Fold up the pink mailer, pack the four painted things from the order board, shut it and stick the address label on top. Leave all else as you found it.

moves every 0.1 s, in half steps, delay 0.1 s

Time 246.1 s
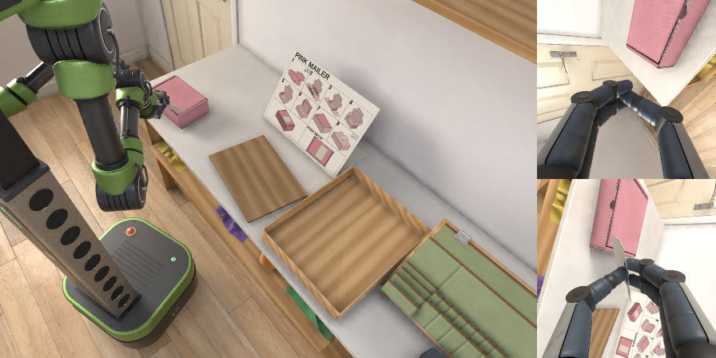C553 R416720500521561576518421559000t500494644i512506646m488506646e416686383 L372718542545556570470583453000t500499642i512499644m488500645e301685444

R492500525502510498500 L511506522490512496500
R491502547505518497500 L526514541483524491500t500489492i500509494m500509494
R488504567507526497500 L538518557478534488500t500506501i500495500m500494500
R486506575507528497500 L543522563476538488500t500518504i500484502m500484502
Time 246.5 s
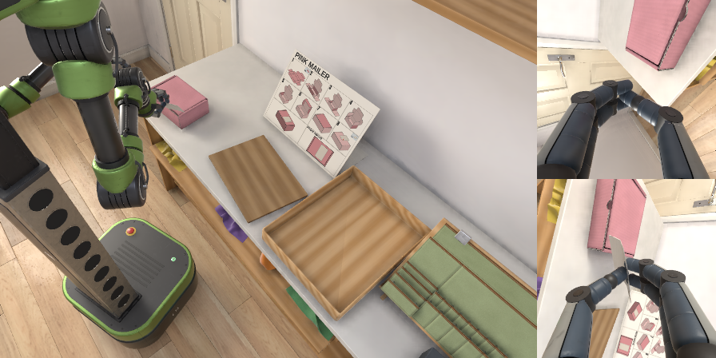C553 R415720503525560576519420557000t500494644i512506646m488506646e416687387 L374719544550557565469582451000t500500642i512499644m488500645e305686446

R486506579507528497500 L542522565476540488500t500518504i500485502m500484502
R484504576507528497500 L543520563474540488500
R484506576507528497500 L539520561474540488500t500507501i500494501
R484506574507530497500 L539518561474538488500
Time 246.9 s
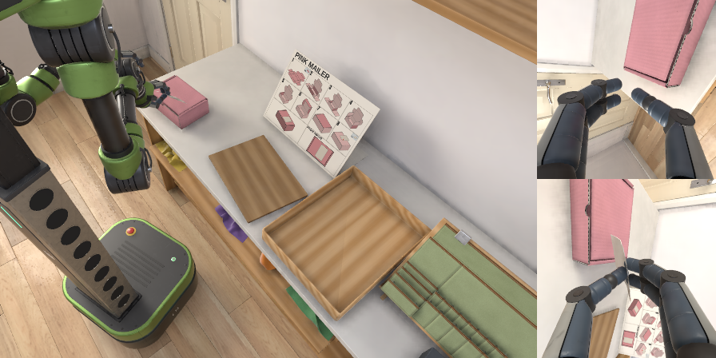C553 R414721516538557573527418550000t500494644i512506646m488506646e414689401 L381724555566561543464577447015t500517645i512484646m488485646e317689462

R487506571507528497500 L538518565476538488500
R488504565507526497500 L538518567476538486500
R489504557505522497500 L538520567474538488500
R490504551505520497500 L538520565474538488500
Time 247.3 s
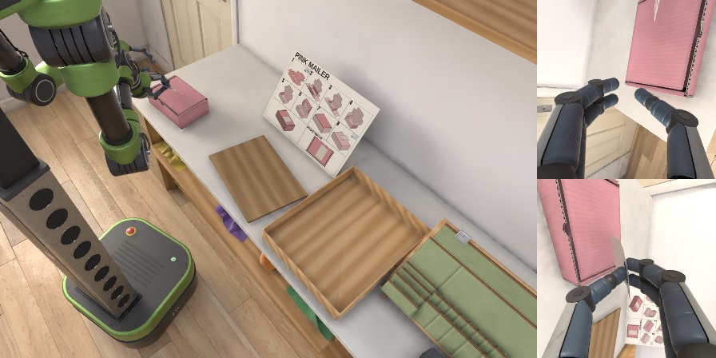C553 R412722528551554567532416543000t500494644i512506646m488506646e411689416 L389727565578560518457572445020t500519646i512482647m488482647e325688483

R491502543504518499500 L541518561476538488500
R492500535504514499500 L538516555478534488500
R495500521502510500500 L527508537485524494500
R496498510
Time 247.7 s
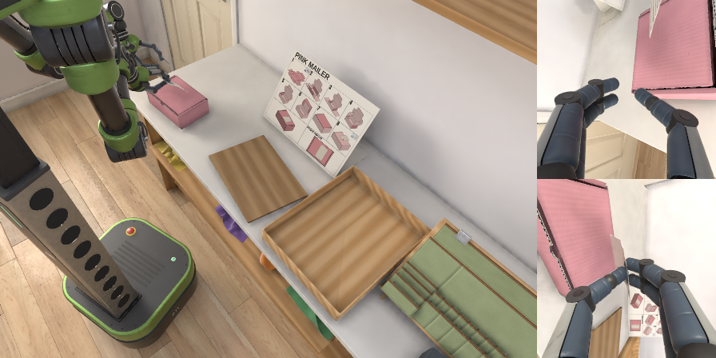C553 R410723536559551563536414537000t500494644i512506646m488506646e408688425 L395731575583555492450567445020t500519646i512482647m488482647e332680507

hold
L503498496500500500500
hold
hold
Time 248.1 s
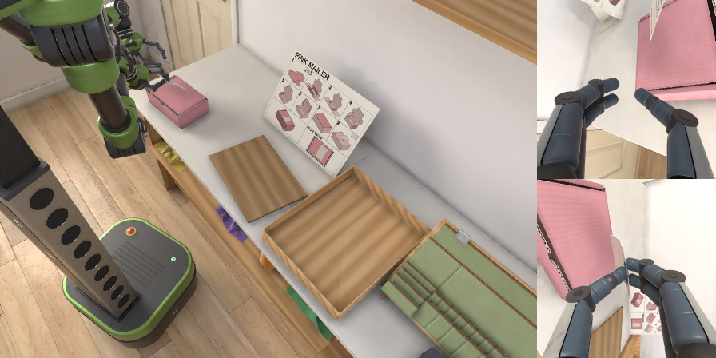C553 R410723537560551561537414536000t500494644i512506646m488506646e407688427 L397731578583553485448566445020t500519646i512482647m488482647e334677513

hold
hold
hold
R503500496
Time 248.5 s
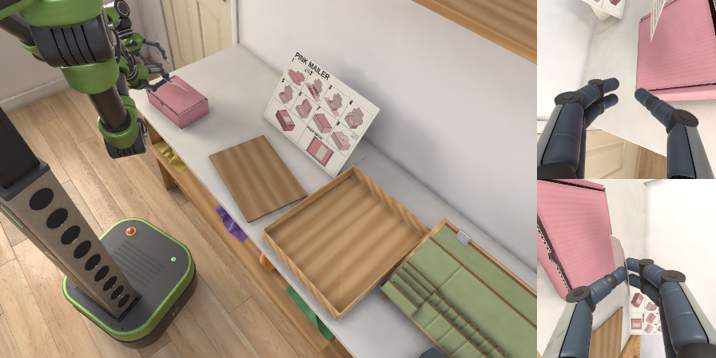C553 R410723537560551561537414536000t500494644i512506646m488506646e407688428 L397732578583553485448566445020t500519646i512482647m488482647e334676513

hold
L503498496
hold
Rt500508497i500486492
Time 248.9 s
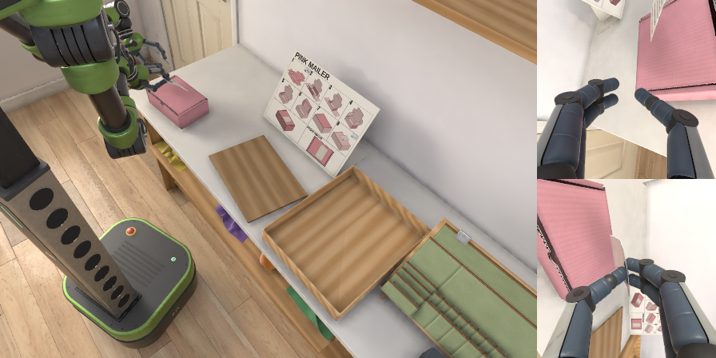C553 R410723537560551561537414536000t500494644i512506646m488506646e407688427 L397732578583553485448566445020t500519646i512482647m488482647e334677513

hold
hold
R516516513 L523504483
R530534525500500502500 L547510471502500500500
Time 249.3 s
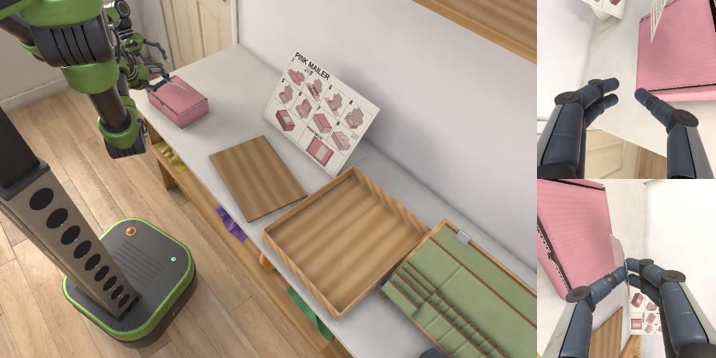C553 R410723537560551561537414536000t500494644i512506646m488506646e407688427 L398732578583553485448566445020t500519646i512482647m488482647e334676513

R534546530498500502500 L563518459
R527548522 L568520456502502500500
R515542510 L566520456
R506534501 L560518455
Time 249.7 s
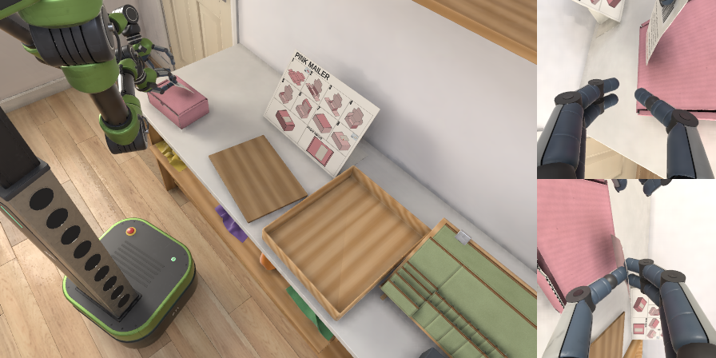C553 R415730542560552561537415537000t500494644i512506646m488506646e407687431 L408735572583554485448566446020t500519646i512482647m488482647e337677510

R497528493502500500500 L555518456
R494528487502500498500 L549518457
R488532486505500497500 L545516458
R486536484505500497500 L540514462
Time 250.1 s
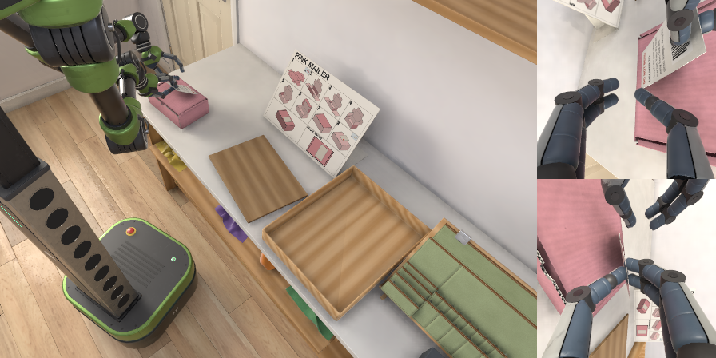C553 R415736541560551561537414536000t500494644i512506646m488506646e407687431 L417738565583554485448566446020t500519646i512482647m488482647e340678507

R486536488505498497500 L534512465
R488532488505498497500 L529510470
R491528491505500497500 L522508475
R495522493505500497500 L518508478
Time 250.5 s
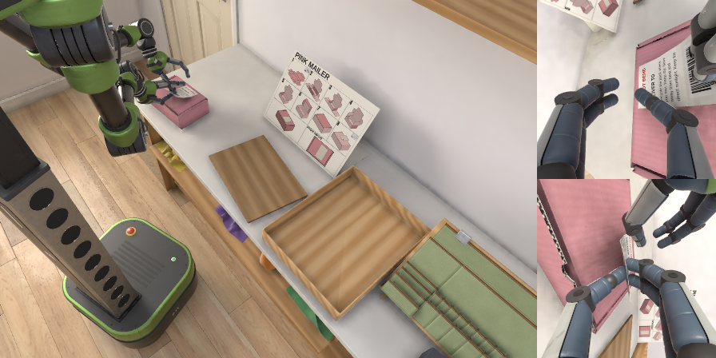C553 R413741540561548563535413534000t500494644i512505646m488506646e407687429 L423740560583554485448566446020t500519646i512482647m488482647e341679504

R497514495 L510516485
L505524493
L503528496
R500500498 L500524498502500500500
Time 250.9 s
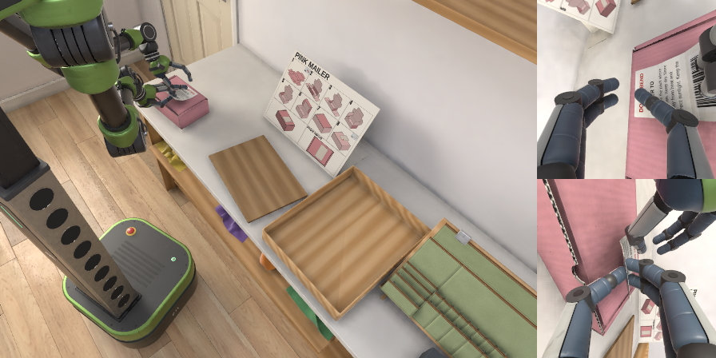C553 R412744539562547563533412533000t500494644i512505646m488506645e407687428 L424743558583553485448566446020t500519646i512482647m488482647e342679504

L500518498
L500512498
hold
hold
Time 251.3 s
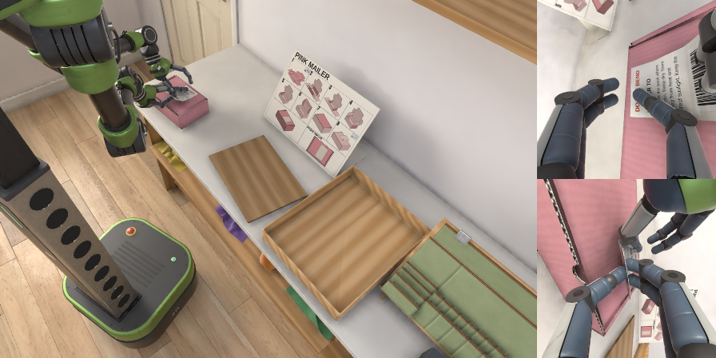C553 R412744539562547563534412533000t500493645i512505646m488506645e407687429 L424746558583554485448566447017t500516645i512482647m488482647e343679504

Lt500504501
Lt500505501
Lt500506502
Rt500510496i500488494 Lt500507502
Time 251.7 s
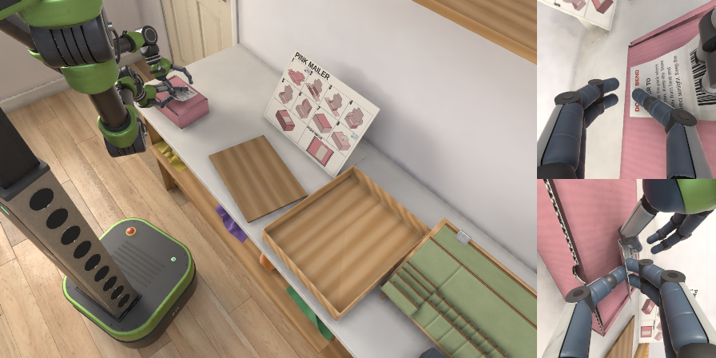C553 R412744539562547563534412533000t500493645i512505645m488506645e407687429 L424746558583554485447566447016t500516644i512482647m488482647e343678505

hold
Lt500507502
Lt500508502
hold
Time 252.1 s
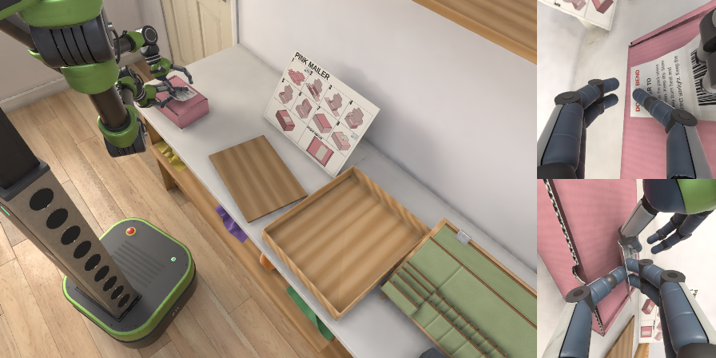C553 R412744539562547563534412533000t500493645i512505645m488506645e407687429 L425746558583554485447566447017t500517645i512482647m488482647e343678505

R498496498t500505498i500494497m500494497 Lt500509502
R498492498t500499500i500499500m500499500
R495490493500500498500t500498500i500502500m500502500 L499506496t500509502
R488490486t500498500i500503500m500503500
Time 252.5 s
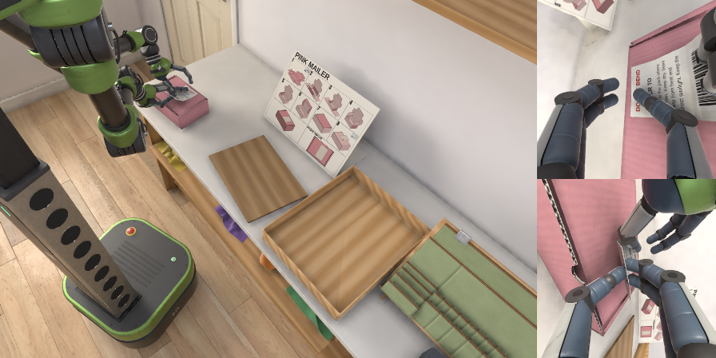C553 R412744539562547563534412533000t500491645i512505646m488506646e407687429 L425746558583554485447566447018t500517645i512482647m488482647e343678505

R480492475500500500500t500498499i500505500m500505500 Lt500510503
R474494461498500502500t500495499i500509501m500509501
R474494447497500504500t500494498i500510501m500508501
R480494436495500503500t500495498m500507501
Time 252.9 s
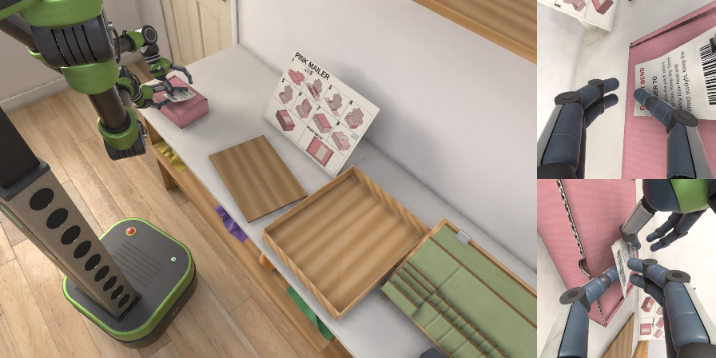C553 R410743536562547563533412533011t500483647i512511646m488513646e407688427 L424746558583554485447566447019t500518645i512482647m488482647e343679505

R494494436496496512500t500497498i500505500 Lt500510503
R511490453499488522500 Lt500510502
R527490472501480531500
R532488479503476535500
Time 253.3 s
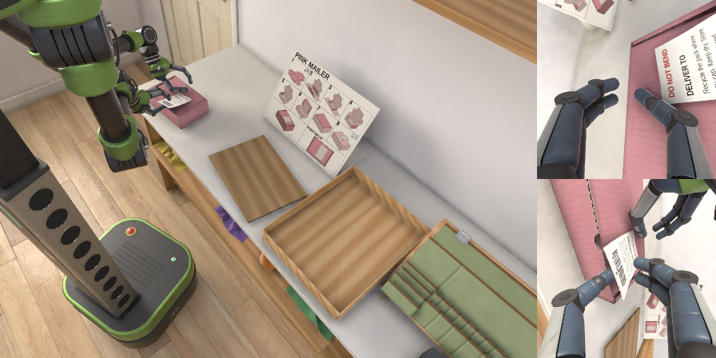C553 R408742527555553565539415536021t500479645i512517646m488518647e410689417 L424746558583554485448567447019t500519645i512482647m488482647e343678505

R533488481504476537500
R533488481506474539500
R533488483506474539500t500501501
R535488483506474539500
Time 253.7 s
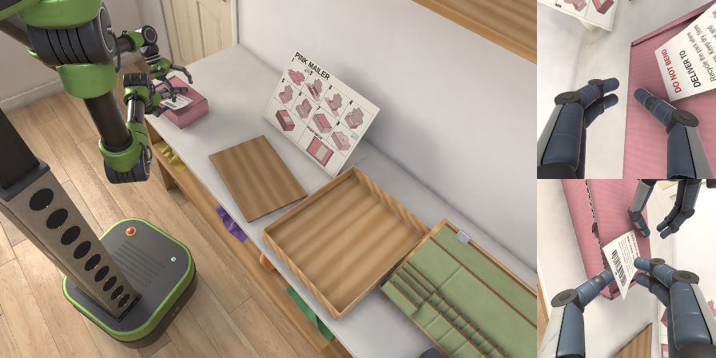C553 R413740524533561572551424541022t500479645i512518646m488518647e413690407 L424746558583554485448567447019t500519645i512482647m488482647e343678505

R535488483504474539500t500502501
R537490485504474537500 Lt500511503
R549494498505478533500
R566500516506484527500t500501500
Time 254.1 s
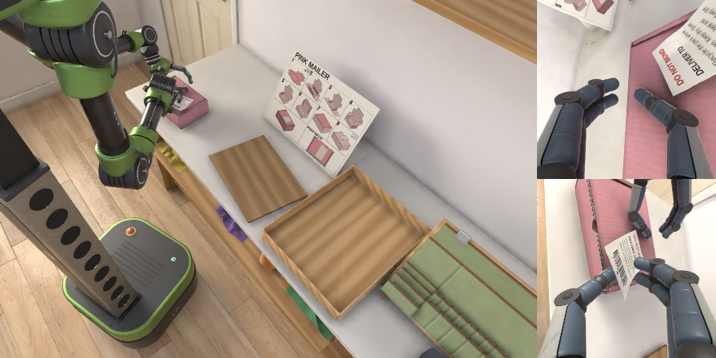C553 R419739522507564576560436548020t500481646i512518646m488518647e412689402 L424746558583554485448567447019t500519645i512482647m488482647e343678505

R578510532503490517500
R577518538
R560526532
R536530518
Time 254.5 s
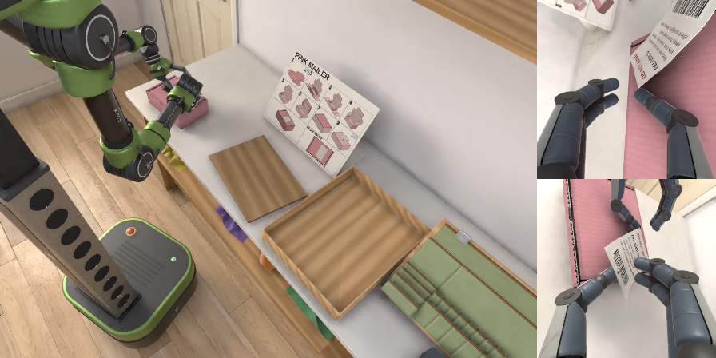C553 R430741527496562578563441550019t500481646i512518646m488518647e413690410 L424746558583554485448567447019t500519645i512482647m488482647e343678505

R515530506500500500500 Lt500511503
R506524501
R502518500
R500512500
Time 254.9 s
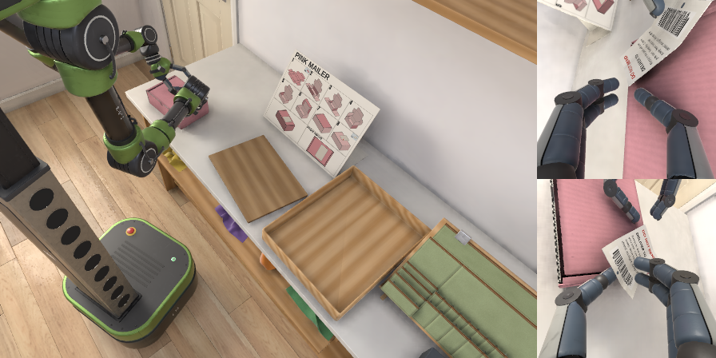C553 R434745529496562578563441550018t500482645i512518646m488518647e415689414 L424746558583554485448567447019t500519645i512482647m488482647e343678505

R500510500t500498500 Lt500512503
R500510500t500496501
hold
Rt500494502
